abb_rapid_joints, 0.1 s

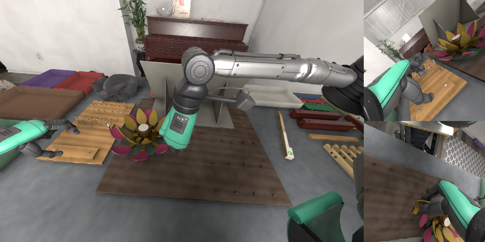R joints 116 52 -94 128 108 -82 -62, 372 -116 134, 39 -26 -88, -63 63 -46, 0, tips 14 41 124, 22 53 125, 6 54 124, -10 43 56, -22 42 51. L joints 106 94 -107 126 97 -19 -16, 490 239 96, 33 -26 -91, -71 57 -42, 58, tips 15 -10 124, 24 -84 125, 6 -83 126, -10 -41 66, -21 -39 60. Torso joints 186. Base. Camera 170 -27 433, 67 -25 -70, -29 -95 6
T_ROB_R: MoveAbsJ [115.7,51.6,-93.6,128.0,107.7,-82.0,-62.0], vmax, fine, tool0;
T_ROB_R: g_MoveTo 0.0;
T_ROB_R: Set_thumb [14.1,40.9,123.8];
T_ROB_R: Set_index [22.0,52.9,125.2];
T_ROB_R: Set_middle [5.6,54.1,124.3];
T_ROB_R: Set_ring [-10.1,42.9,55.6];
T_ROB_R: Set_little [-21.9,42.1,50.6];
T_ROB_L: MoveAbsJ [106.1,93.7,-107.4,126.4,96.6,-18.7,-16.3], vmax, fine, tool0;
T_ROB_L: g_MoveTo 58.5;
T_ROB_L: Set_thumb [15.5,-10.1,124.2];
T_ROB_L: Set_index [23.5,-83.7,125.5];
T_ROB_L: Set_middle [6.1,-83.4,125.5];
T_ROB_L: Set_ring [-10.0,-40.6,66.0];
T_ROB_L: Set_little [-21.1,-39.0,59.9];
Set_torso [185.6];
Set_base [0.0,0.0,0.0];

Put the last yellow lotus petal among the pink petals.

T_ROB_R: MoveAbsJ [114.9,50.9,-92.4,127.1,108.9,-83.7,-69.9], vmax, fine, tool0;
T_ROB_R: Set_thumb [23.8,74.9,104.8];
T_ROB_R: Set_index [19.2,33.2,115.1];
T_ROB_R: Set_middle [5.0,39.7,116.3];
T_ROB_R: Set_ring [-10.6,42.5,56.0];
T_ROB_R: Set_little [-21.5,42.1,50.6];
T_ROB_L: MoveAbsJ [106.2,93.8,-107.3,126.5,96.5,-18.8,-16.2], vmax, fine, tool0;
T_ROB_L: g_MoveTo 58.8;
T_ROB_L: Set_thumb [15.8,-10.2,124.3];
T_ROB_L: Set_index [23.5,-84.6,125.5];
T_ROB_L: Set_middle [6.1,-83.6,125.5];
T_ROB_L: Set_ring [-10.0,-40.9,65.9];
T_ROB_L: Set_little [-21.6,-39.6,59.2];
Set_base [0.2,0.0,0.0];
